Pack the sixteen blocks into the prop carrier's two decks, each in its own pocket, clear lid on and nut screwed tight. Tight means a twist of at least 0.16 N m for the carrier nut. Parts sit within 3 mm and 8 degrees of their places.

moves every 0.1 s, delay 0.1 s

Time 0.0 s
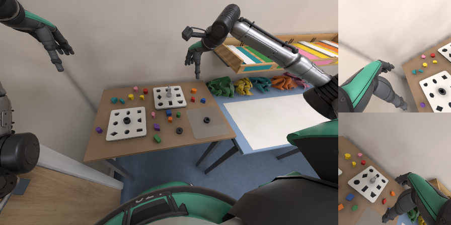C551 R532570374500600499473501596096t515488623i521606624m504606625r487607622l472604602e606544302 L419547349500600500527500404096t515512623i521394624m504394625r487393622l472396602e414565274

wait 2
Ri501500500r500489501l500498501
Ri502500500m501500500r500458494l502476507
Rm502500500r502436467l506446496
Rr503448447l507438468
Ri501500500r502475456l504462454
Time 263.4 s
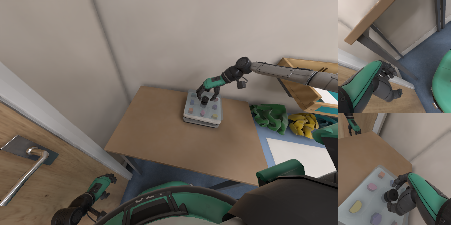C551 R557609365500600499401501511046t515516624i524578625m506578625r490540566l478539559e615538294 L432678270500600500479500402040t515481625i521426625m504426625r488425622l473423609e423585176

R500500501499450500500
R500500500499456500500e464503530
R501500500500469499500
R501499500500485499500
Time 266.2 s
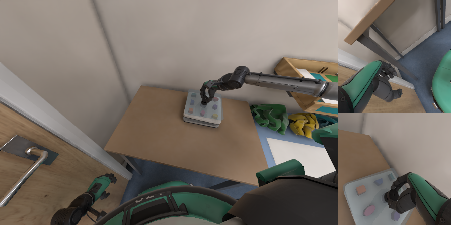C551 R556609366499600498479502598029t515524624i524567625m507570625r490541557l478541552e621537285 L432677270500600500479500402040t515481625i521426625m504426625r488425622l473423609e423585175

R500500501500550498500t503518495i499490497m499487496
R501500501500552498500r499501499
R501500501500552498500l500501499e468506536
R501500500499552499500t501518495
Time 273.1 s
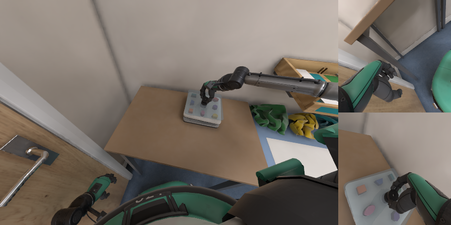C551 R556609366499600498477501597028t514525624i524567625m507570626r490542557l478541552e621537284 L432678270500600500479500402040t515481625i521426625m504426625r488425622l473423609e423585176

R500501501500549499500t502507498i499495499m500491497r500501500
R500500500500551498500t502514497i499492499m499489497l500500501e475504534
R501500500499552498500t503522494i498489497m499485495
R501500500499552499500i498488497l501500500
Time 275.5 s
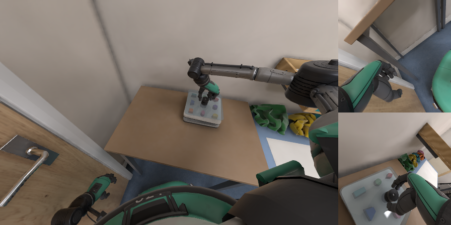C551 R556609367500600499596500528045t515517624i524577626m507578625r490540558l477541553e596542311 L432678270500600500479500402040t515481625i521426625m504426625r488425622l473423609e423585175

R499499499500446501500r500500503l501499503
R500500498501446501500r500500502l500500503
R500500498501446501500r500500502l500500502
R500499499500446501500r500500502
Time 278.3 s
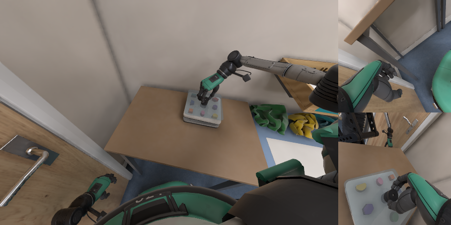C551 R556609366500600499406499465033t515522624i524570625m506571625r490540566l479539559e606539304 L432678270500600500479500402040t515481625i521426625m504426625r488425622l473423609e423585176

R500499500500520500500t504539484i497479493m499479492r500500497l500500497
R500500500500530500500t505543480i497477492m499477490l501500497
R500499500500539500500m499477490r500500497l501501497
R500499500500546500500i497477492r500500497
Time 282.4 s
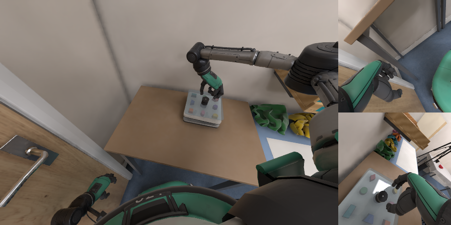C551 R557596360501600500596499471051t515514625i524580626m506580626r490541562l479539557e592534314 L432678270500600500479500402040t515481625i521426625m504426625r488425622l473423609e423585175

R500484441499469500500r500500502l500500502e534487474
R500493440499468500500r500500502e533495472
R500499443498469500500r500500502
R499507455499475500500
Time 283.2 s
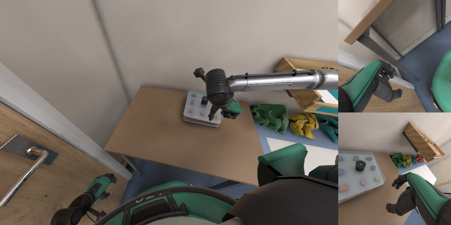C551 R557593324500600500593500538051t515514625i524580626m506580626r490541566l478539559e614530296 L432677270500600500479500402040t515481625i521426625m504426625r488425622l473423609e423585176

R500500500
hold
hold
hold
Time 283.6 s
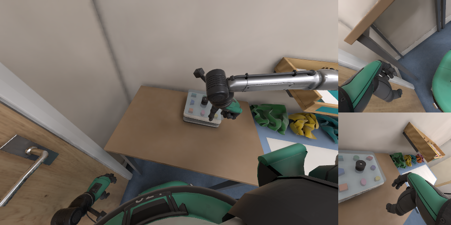C551 R557594324500600500593500538051t515514625i524580626m506580626r490541566l478539559e614530295 L432677270500600500479500402040t515481625i521426625m504426625r488425622l473423609e423585175

hold
hold
hold
hold
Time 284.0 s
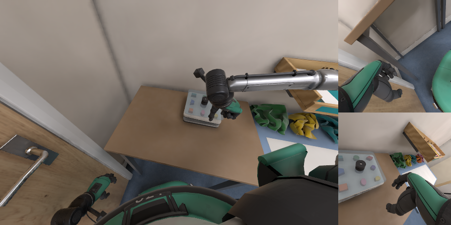C551 R557594324500600500593500538051t515514625i524580626m506580626r490541566l478539559e614530295 L432677270500600500479500402040t515481625i521426625m504426625r488425622l473423609e423585175

done
